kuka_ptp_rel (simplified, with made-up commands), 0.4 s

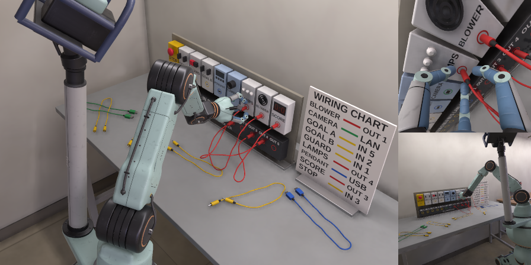R joints -38 30 104 50 -43 145, 600 329 188, 93 9 -35, -35 -3 -94, 35, tips 0 -28 147, 22 13 147, -21 12 146. Torso joints 230. Base. Camera -272 -687 1044, 45 67 -59, 83 -56 -1

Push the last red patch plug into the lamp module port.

PTP_REL {A1 -0.23, A2 2.58, A3 1.67, A4 -6.77, A5 -8.57, A6 6.98}
GRIP(33.4)
SET_thumb({thumb_x 0.0, thumb_y 1.1, thumb_z 0.2})
